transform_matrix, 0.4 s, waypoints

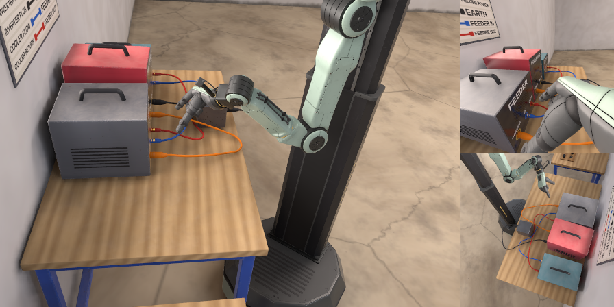R 338 -374 1045, 42 -48 -77, -76 -65 0, 82, tips 20 -13 147, 20 124 149, 8 52 89, -13 48 80. Base. Camera 1158 297 1725, -69 -39 -61, -55 83 8
matrix: 0.501 -0.757 0.419 0.338 -0.583 -0.654 -0.482 -0.374 0.639 -0.003 -0.769 1.045; gripper: 0.082; thumb: 0.020 -0.013 0.147; index: 0.020 0.124 0.149; middle: 0.008 0.052 0.089; ring: -0.013 0.048 0.080
base: 0.000 0.000 0.000

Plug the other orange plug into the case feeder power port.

matrix: 0.501 -0.757 0.420 0.338 -0.583 -0.654 -0.482 -0.374 0.639 -0.003 -0.769 1.073; thumb: 0.019 -0.012 0.148; middle: 0.008 0.052 0.088
